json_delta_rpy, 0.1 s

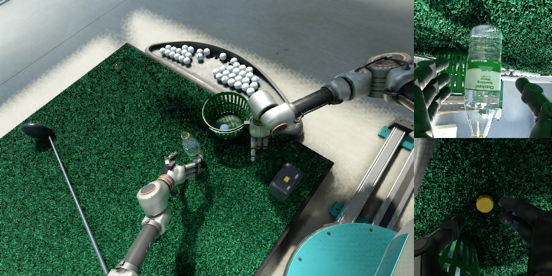R 514 -291 131, 0 0 -100, -59 81 0, 46, tips 0 -33 145, 23 31 146, 0 31 146, -23 100 131. L 682 -35 169, 29 -77 -57, 94 35 0, 90, tips 0 55 145, 23 -53 147, 0 -53 147, -23 -53 147. Base. Camera 338 59 873, 42 -26 -87, -75 -64 -17

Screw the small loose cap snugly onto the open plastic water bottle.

{"right": {"position": {"x": -0.2, "y": 1.5, "z": -10.8}, "rotation": {"roll": -0.1, "pitch": 0.0, "yaw": 1.7}}, "left": {"position": {"x": 3.8, "y": -10.8, "z": -4.7}, "grip": 0.67, "index": {"index_x": 0.0, "index_y": 1.8, "index_z": 0.0}, "middle": {"middle_x": 0.0, "middle_y": 1.8, "middle_z": 0.0}, "ring": {"ring_x": 0.0, "ring_y": 1.8, "ring_z": 0.0}}}
